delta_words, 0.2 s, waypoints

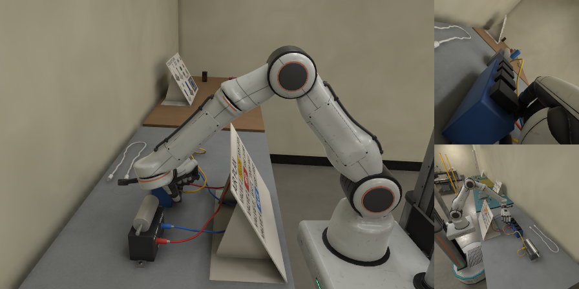R -101 611 963, 22 92 31, 10 -34 94, 0, tips 24 52 155, 26 80 158, 9 64 89, -14 61 79, -31 59 72. Base. Camera 1509, 1 41 91, 100 -3 0

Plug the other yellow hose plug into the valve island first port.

R left 6 up 2 near 1 ccw 1t504524486i505474483m500500500r500500499l501500500 B500500500
